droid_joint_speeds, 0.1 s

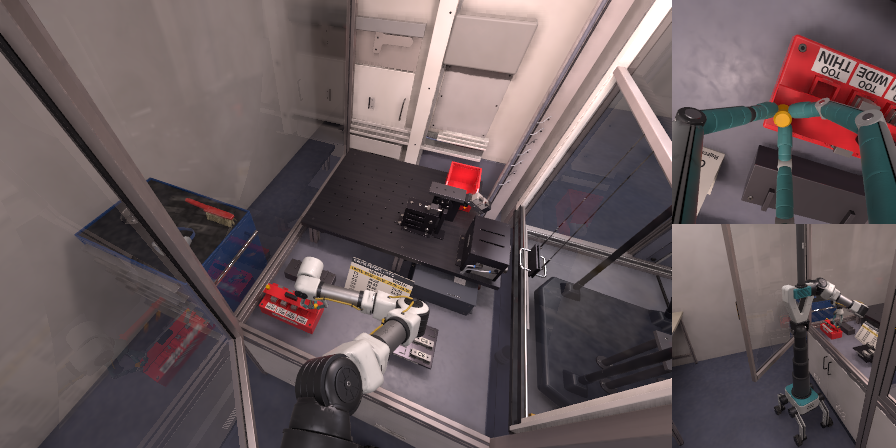R joints -50 40 40 120 54 -88 17, 165 -598 137, 0 0 -100, 92 -39 0, 12, tips 0 -13 199, 10 6 198, -10 7 199. Torso joints 490. Base. Head -80 49. Camera -16 -89 1293, 11 -64 -76, -99 -17 0

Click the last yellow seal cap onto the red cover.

[0.03, -0.01, -0.08, -0.06, -0.05, 0.07, -0.01, 1.00, 0.005, 0.010, 0.000, 0.000, 0.000, 0.000, 0.000, 0.000, 0.000, 0.000, 0.000, 0.000, 0.00, 0.00, 0.00]
